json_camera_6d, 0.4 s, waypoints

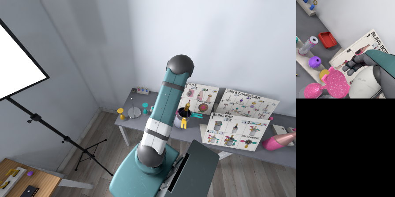R 208 96 958, 15 68 71, 23 -73 65, 71, tips 15 3 124, 24 89 125, 7 90 125. Base. Head -52 49. Camera 993, 0 -66 -75
{"arm": {"position": [0.208, 0.096, 0.958], "rotation": [-0.962, -0.061, 0.267, 0.226, -0.728, 0.647], "gripper": 0.071, "thumb": [0.015, 0.003, 0.124], "index": [0.024, 0.089, 0.125], "middle": [0.007, 0.090, 0.125]}, "base": [0.000, 0.000, 0.000], "head": [-0.900, 0.850]}

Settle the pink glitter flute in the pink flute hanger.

{"arm": {"position": [0.207, 0.085, 0.946], "rotation": [-0.964, -0.057, 0.260, 0.219, -0.723, 0.655], "gripper": 0.071, "thumb": [0.015, 0.003, 0.124], "index": [0.024, 0.089, 0.125], "middle": [0.006, 0.089, 0.125]}, "base": [0.000, 0.000, 0.000], "head": [-0.899, 0.849]}
